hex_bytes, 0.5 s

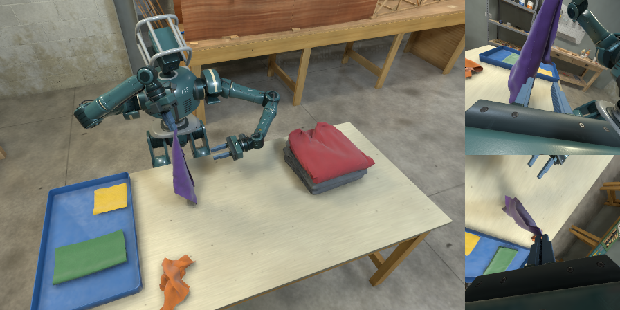R -230 678 844, 34 88 -32, 87 -43 -25, 2. L -81 896 922, -95 12 -29, -30 -10 95, 36. Base. Camera 1938, 0 70 71, 100 0 0

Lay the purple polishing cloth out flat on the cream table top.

800800800800800800FFF863918A67A9787260EAB9800800800
